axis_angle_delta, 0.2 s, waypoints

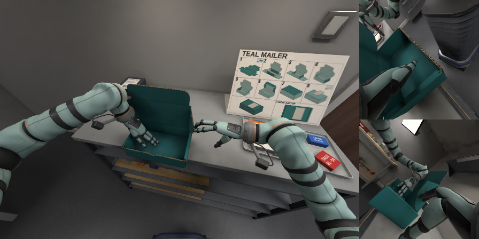R 453 -94 931, 22 53 -82, 31 76 57, 81, tips 13 -10 103, 19 87 105, 4 90 105. L 492 178 865, 6 35 -93, 12 92 36, 25, tips 47 -87 63, 22 -121 81, 4 -128 87. Base. Head 0 31. Camera 208 -1 1269, 70 0 -71, 0 -100 0

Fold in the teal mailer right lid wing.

right position: 0.1 1.3 0.4; rotation: 0.01 0.01 -1.00 4.5; gripper: 8.0; thumb: 0.0 -0.1 0.0; index: 0.1 0.5 -0.2; middle: 0.0 0.0 0.0
left position: 0.1 0.3 -0.8; rotation: 1.00 0.04 0.00 3.1; gripper: 1.0; index: 0.0 0.0 0.0; middle: -0.1 1.1 1.1
base: 0.0 0.0 0.0
head: -0.1 0.0
